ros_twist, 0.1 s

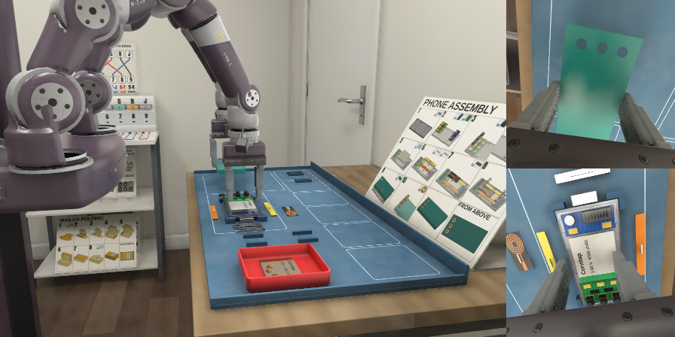R 420 -15 50, 0 0 -100, -100 1 0, 56. L 415 227 77, 0 0 -100, 100 -1 0, 75. Base. Camera 274 -927 324, 18 96 -22, 98 -18 -1

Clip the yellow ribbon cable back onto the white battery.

right_twist: {linear: {x: 0.085, y: -0.004, z: 0.005}, angular: {x: 0.00, y: 0.00, z: 0.00}}
right_gripper: {position: 0.041}
left_twist: {linear: {x: 0.000, y: 0.000, z: 0.000}, angular: {x: 0.00, y: 0.00, z: 0.00}}
left_gripper: {position: 0.065}
cmd_vel: {linear: {x: 0.000, y: 0.000}, angular: {z: 0.00}}
